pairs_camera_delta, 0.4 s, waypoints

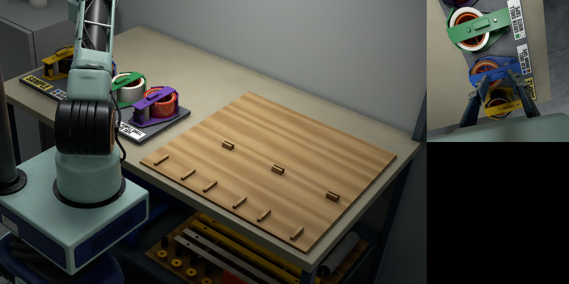R -369 -252 1808, -8 83 55, -63 39 -67, 50. Base. Camera 954, 7 -82 -57

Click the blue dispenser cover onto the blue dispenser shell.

position x=+8 y=-44 z=-55 rotation rx=+0.1 ry=+0.0 rz=+0.0 grip=+55 | base forward=+0 left=+0 turn_left=+0.0
